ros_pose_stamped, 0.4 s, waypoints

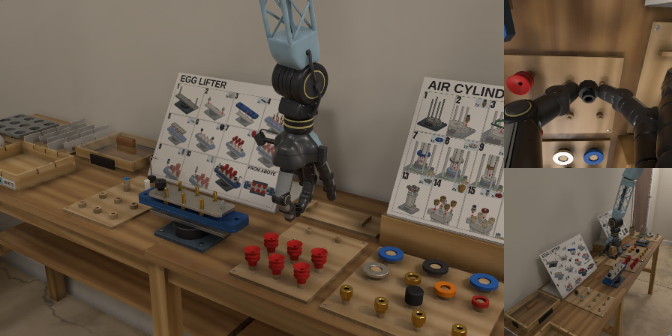R 708 -204 859, 4 3 -100, 100 -7 4, 21, tips 0 -23 176, 30 103 173, 0 21 178, -30 100 175. Base. Camera -280 -721 1381, 79 50 -36, 53 -85 -1
pose: {position: {x: 0.7077, y: -0.2045, z: 0.8585}, orientation: {x: 0.731, y: 0.682, z: 0.027, w: 0.004}}
gripper: {position: 0.0207}
thumb: {thumb_x: 0.0000, thumb_y: -0.0228, thumb_z: 0.1757}
index: {index_x: 0.0303, index_y: 0.1033, index_z: 0.1732}
middle: {middle_x: 0.0000, middle_y: 0.0212, middle_z: 0.1776}
ring: {ring_x: -0.0303, ring_y: 0.0999, ring_z: 0.1747}
base: {forward: 0.0000, left: 0.0000, turn_left: 0.000}

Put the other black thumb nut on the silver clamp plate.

pose: {position: {x: 0.6620, y: -0.1793, z: 0.8869}, orientation: {x: 0.708, y: 0.657, z: 0.202, w: -0.165}}
gripper: {position: 0.0059}
thumb: {thumb_x: 0.0000, thumb_y: -0.0164, thumb_z: 0.1738}
index: {index_x: 0.0303, index_y: 0.1084, index_z: 0.1697}
middle: {middle_x: 0.0000, middle_y: 0.0116, middle_z: 0.1743}
ring: {ring_x: -0.0303, ring_y: 0.0998, ring_z: 0.1747}
